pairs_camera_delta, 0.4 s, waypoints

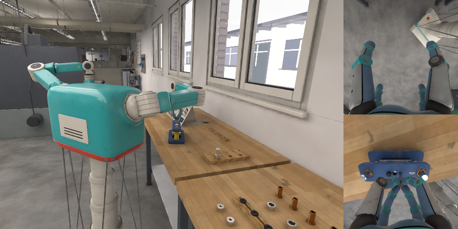R 34 20 1353, -2 97 25, -72 17 -68, 8, tips 0 -11 122, 11 0 122, 0 10 123, -11 0 122. L -562 -119 1383, -1 97 26, 87 14 -48, 126, tips 0 73 123, 73 0 123, 0 -73 123, -73 0 123. Base. Camera 529, 1 -97 -26

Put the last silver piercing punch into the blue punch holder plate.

R: position x=+0 y=+10 z=+2 rotation rx=+0.1 ry=+0.0 rz=+0.0 grip=-8 thumb thumb_x=+0 thumb_y=+17 thumb_z=-11 index index_x=-21 index_y=-1 index_z=-14 middle middle_x=+0 middle_y=-24 middle_z=-17 ring ring_x=+21 ring_y=-1 ring_z=-14 | base forward=+0 left=+0 turn_left=+0.0
